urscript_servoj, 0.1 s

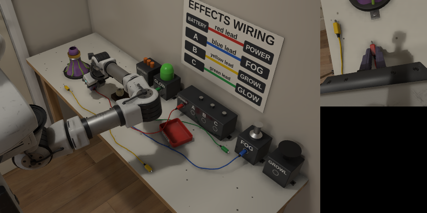R joints 21 94 -95 108 -84 54 -6, 638 373 18, -2 50 -87, 100 4 0, 12. Torso joints 504. Base. Camera 130 -705 923, 48 57 -67, 76 -65 -1
servoj([0.3612, 1.6474, -1.6611, 1.8876, -1.4724, 0.9407, -0.1091])
rq_move(228)
set_torso([0.504])
set_base([0.000, 0.000, 0.0000])

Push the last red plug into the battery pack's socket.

servoj([0.3648, 1.6726, -1.6259, 1.8901, -1.4382, 0.9665, -0.1090])
rq_move(255)
